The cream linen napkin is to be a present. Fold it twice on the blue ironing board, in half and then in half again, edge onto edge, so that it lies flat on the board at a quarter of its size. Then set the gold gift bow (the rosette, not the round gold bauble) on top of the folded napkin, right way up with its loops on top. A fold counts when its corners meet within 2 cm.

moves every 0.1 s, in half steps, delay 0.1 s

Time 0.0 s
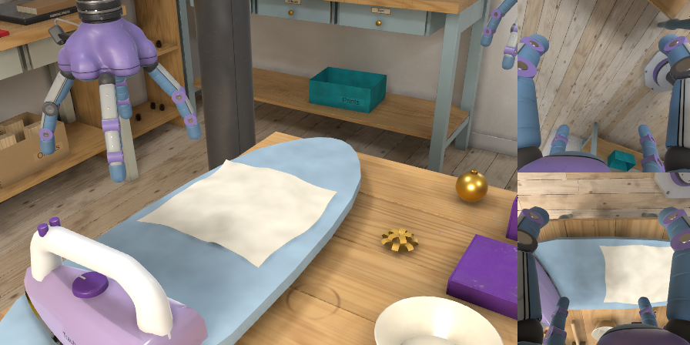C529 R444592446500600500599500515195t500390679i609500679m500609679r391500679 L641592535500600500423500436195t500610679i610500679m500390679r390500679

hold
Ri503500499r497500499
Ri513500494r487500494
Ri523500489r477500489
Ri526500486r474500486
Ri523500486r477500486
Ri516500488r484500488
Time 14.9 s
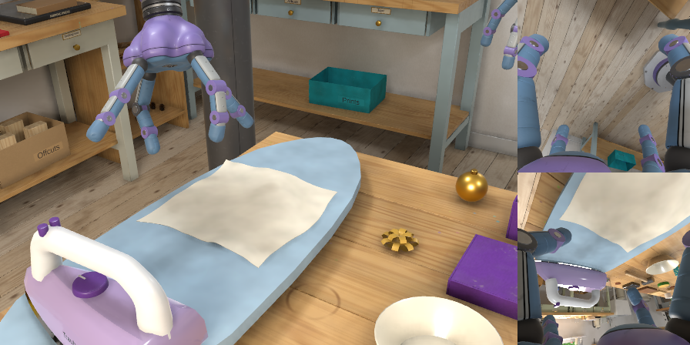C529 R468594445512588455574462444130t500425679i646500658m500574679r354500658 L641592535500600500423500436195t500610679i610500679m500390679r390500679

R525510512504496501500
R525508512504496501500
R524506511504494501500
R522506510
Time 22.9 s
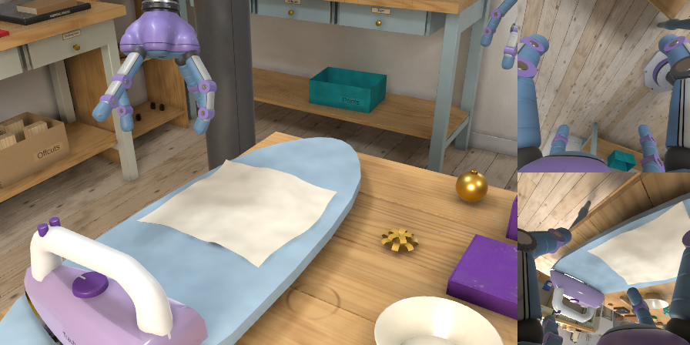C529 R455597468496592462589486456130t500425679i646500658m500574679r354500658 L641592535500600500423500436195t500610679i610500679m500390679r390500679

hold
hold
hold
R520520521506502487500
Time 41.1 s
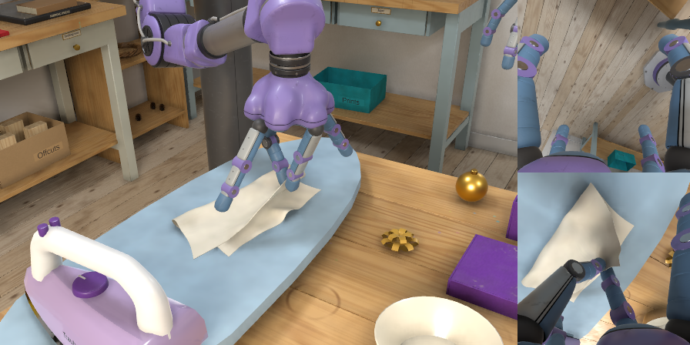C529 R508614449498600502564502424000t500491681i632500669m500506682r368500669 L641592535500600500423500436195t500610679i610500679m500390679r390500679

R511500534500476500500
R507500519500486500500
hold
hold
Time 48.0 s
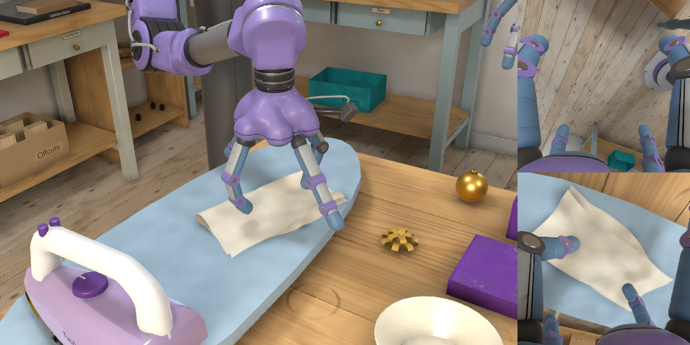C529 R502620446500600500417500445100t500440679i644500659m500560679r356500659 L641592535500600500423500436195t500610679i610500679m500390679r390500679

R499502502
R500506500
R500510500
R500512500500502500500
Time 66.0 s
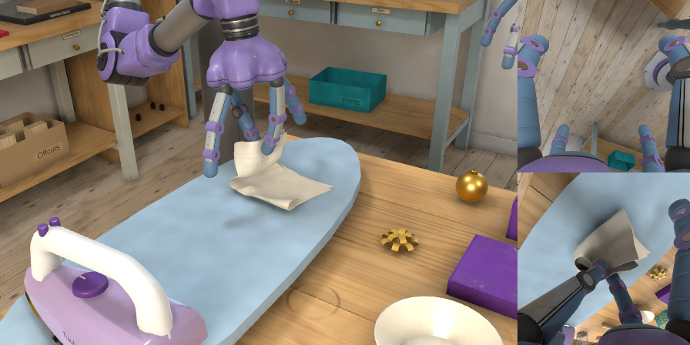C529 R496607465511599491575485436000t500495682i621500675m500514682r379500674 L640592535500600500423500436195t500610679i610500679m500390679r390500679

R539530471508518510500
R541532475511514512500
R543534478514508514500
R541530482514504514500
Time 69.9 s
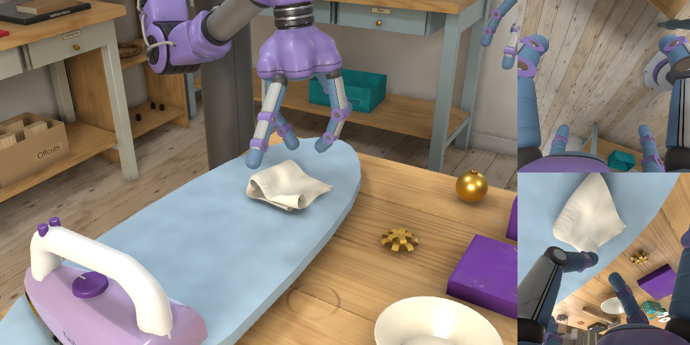C529 R515600454509598484582483446031t500475679i645500659m500525678r354500657 L641592535500600500423500436195t500610679i610500679m500390679r390500679

R500500500500500500500
hold
hold
hold
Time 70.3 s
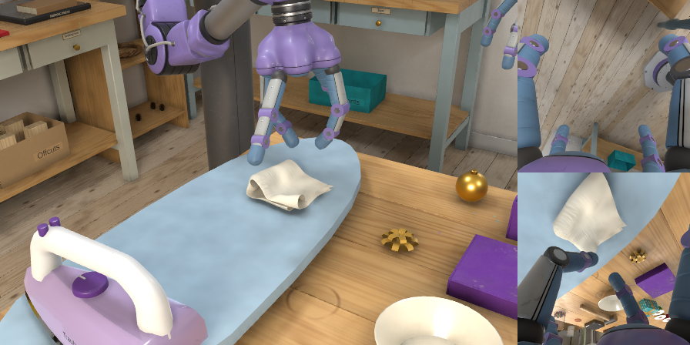C529 R515599454510598483583482447031t500475679i645500659m500525678r354500657 L641592535500600500423500436195t500610679i610500679m500390679r390500679

Rt500496502i499500500m500504502r502500502
Rt500476507i492500506m500524507r510500508
Rt500451508i480500514m500555508r523500516
Rt500432501i477500514m500571501r531500518
Rt500441495i483500509m500564494r527500514
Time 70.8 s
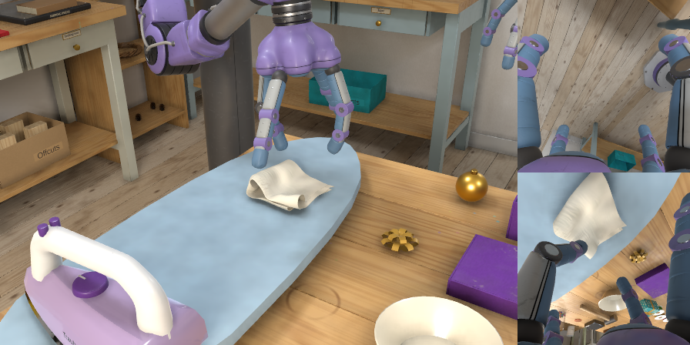C529 R515599454510598483583483447122t500429687i623500675m500571687r373500672 L641592535500600500423500436195t500610679i610500679m500390679r390500679

Rt500461492i493500503
Ri500500498m500518494
Rt500493497
Ri501500497
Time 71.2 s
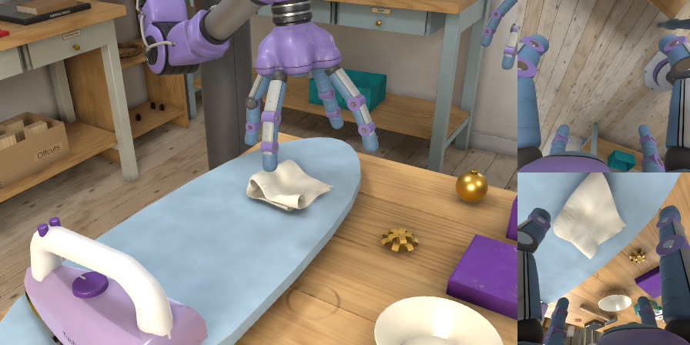C529 R515599454510598483583483447195t500391679i612500680m500609679r389500679 L641592535500600500423500436195t500610679i610500679m500390679r390500679

Ri498500499
R501500498500498500500t500506500i492500501m500495500r505500500
R506498494499490502500t500513500i486500501m500488500r513500500
R511498488496478502500t500512500i488500500m500488500
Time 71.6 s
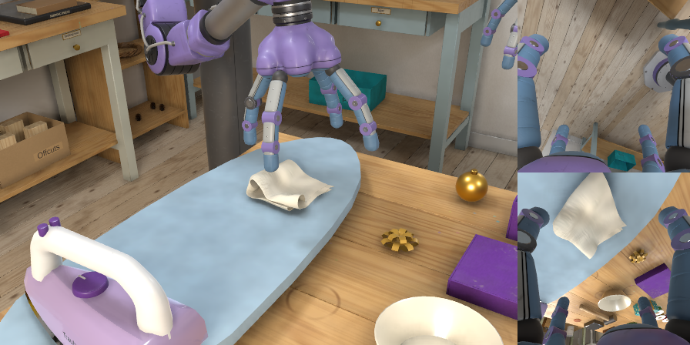C529 R515599453510598483584483448194t500393679i608500679m500607679r393500679 L641592535500600500423500436195t500610679i610500679m500390679r390500679

R517496482494468506500t500509500i489500500m500489500r511500500
R519496479491460506500t500505500i490500500m500489500r511500500
R523494477491456506500t500505500i489500500m500489500r511500500
R522494474491454506500t500505500i489500500m500489500r511500500
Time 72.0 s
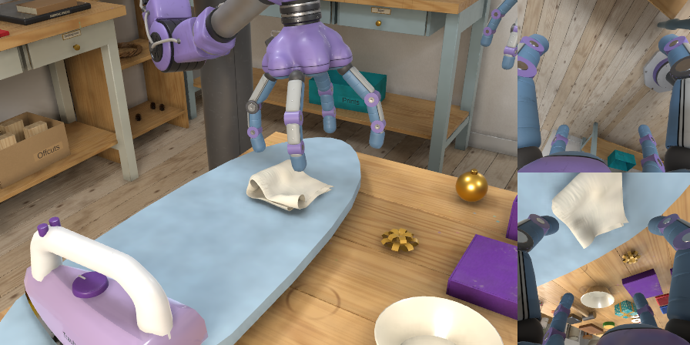C529 R519599450511598482595484472167t500405679i593500679m500592679r408500679 L641592535500600500423500436195t500610679i610500679m500390679r390500679

R522494474491452506500t500507500i489500500m500489500r511500500
R524496475490452508500t500508500i489500500m500489500r511500500
R524494475488452507500t500508500i489500500m500489500r511500500
R524494475489452505500t500509500i489500500m500488500r511500500
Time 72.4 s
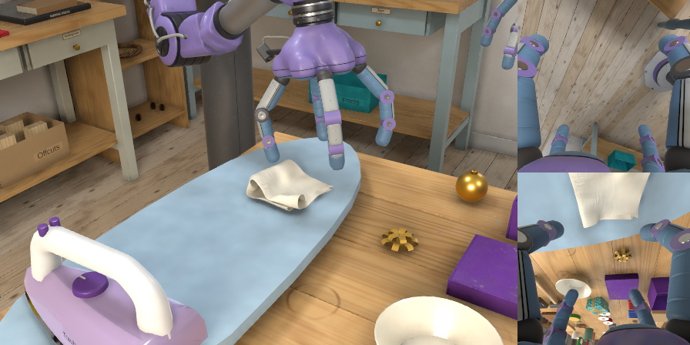C529 R524597443513597479599490512142t500415679i578500679m500577679r423500679 L641592535500600500423500436195t500610679i610500679m500390679r390500679

R522494474491452506500t500509500i489500500m500488500r512500500
R522496474490452508500t500509500i488500500m500488500r512500500
R527496475488452507500t500509500i488500500m500490500r511500500
R530500477488452507500t500509500i495500500m500495500r505500500
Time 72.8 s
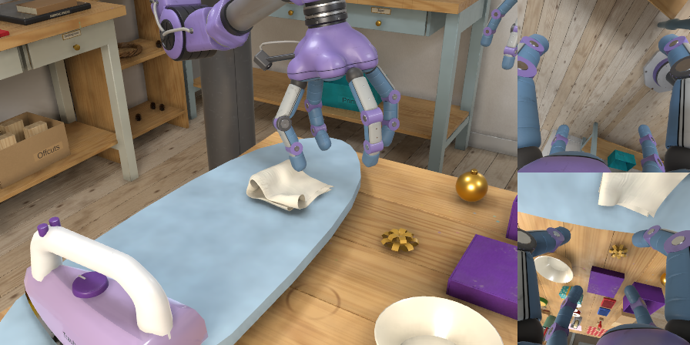C529 R529597438515597478591496542121t500425679i567500679m500565679r434500679 L641592535500600500423500436195t500610679i610500679m500390679r390500679

R537504477488452507500t500511500i495500500m500496500r504500500
R544512481488452507500t500511500
R552516484487452508500t500502500i493500499m500493499r507500499
R556520485487452508500t500503500i499500500m500499500r501500500
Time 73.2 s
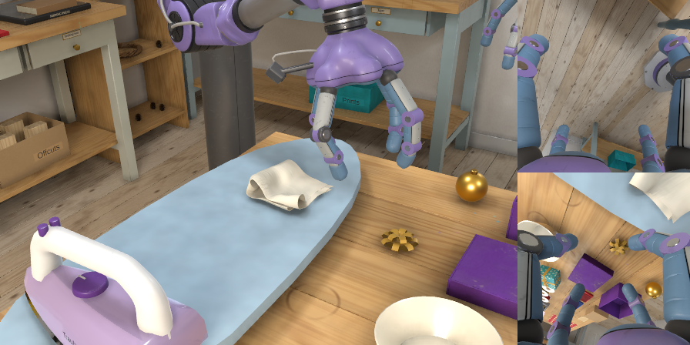C529 R537598434518596477570504571103t500437679i561500679m500560679r439500679 L641592535500600500423500436195t500610679i610500679m500390679r390500679

R559522484487452508500t500503499i496500499m500496499r504500499
R559526484487454508500t500504500i502500500m500502500r498500500
R557532487487456508500m500502500
R550538490488460507500
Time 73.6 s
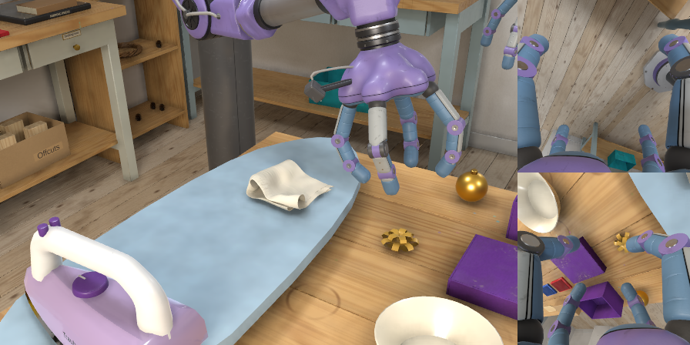C529 R549603430519595476542515590098t500440679i558500679m500557678r442500678 L641592535500600500423500436195t500610679i610500679m500390679r390500679

R538544494489466505500
R529548496491474503500
R519550501493482503500
R509550501494488501500
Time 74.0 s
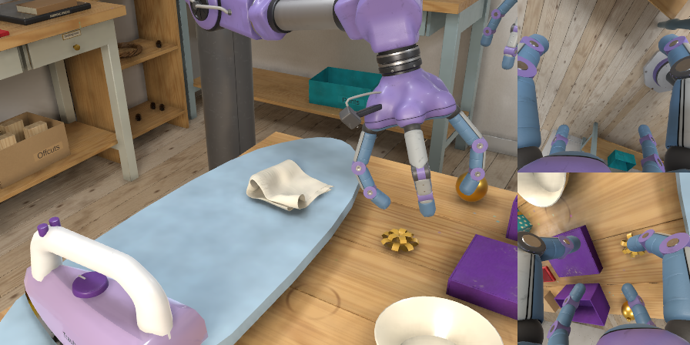C529 R557613429521594474518522596099t500440679i560500679m500559679r441500679 L641592535500600500423500436195t500610679i610500679m500390679r390500679

R503546502497492501500
R502542501497494501500
R502524501
hold
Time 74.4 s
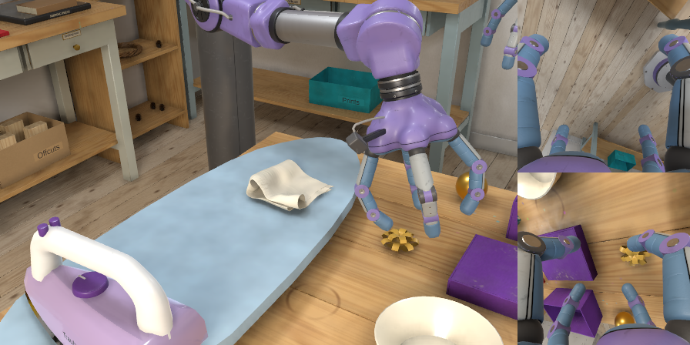C529 R558621429521594474513524596099t500440679i560500679m500559679r441500679 L641592535500600500423500436195t500610679i610500679m500390679r390500679

hold
hold
hold
R497522498
R496542495500498500500
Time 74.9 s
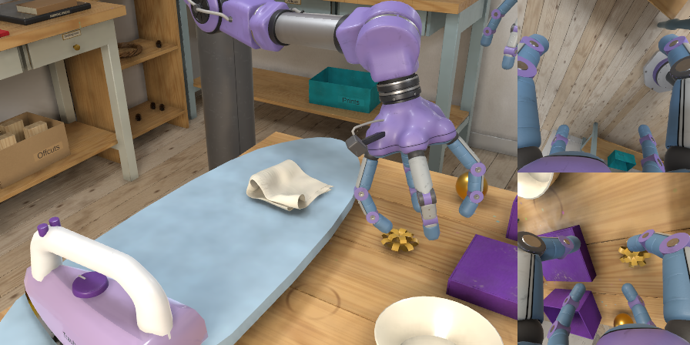C529 R558621429522594473513524596099t500440679i560500679m500559679r441500679 L641592535500600500423500436195t500610679i610500679m500390679r390500679

R496548495
R499536497
R499522502
hold
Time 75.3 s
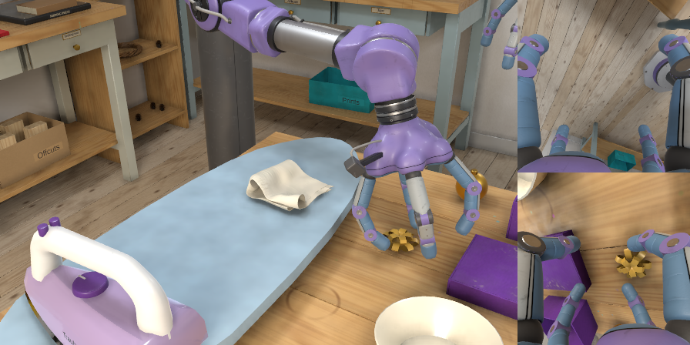C529 R557630428522594474512524596099t500440679i560500679m500559679r441500679 L641592535500600500423500436195t500610679i610500679m500390679r390500679

R500502500
hold
R500500500
R499502502
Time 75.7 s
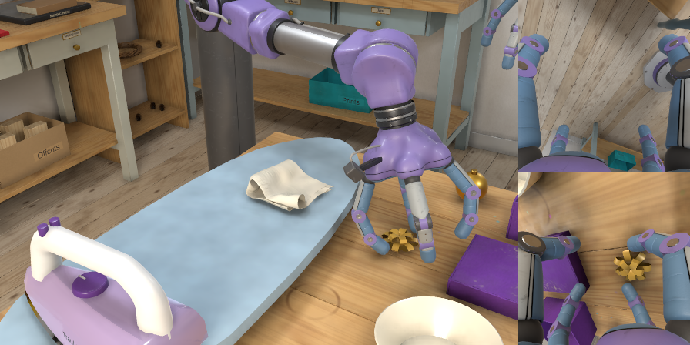C529 R557631428522594474512524596099t500440679i560500679m500559679r441500679 L641592535500600500423500436195t500610679i610500679m500390679r390500679

R500506500500502500500
R500508500
R500508500
R500510500
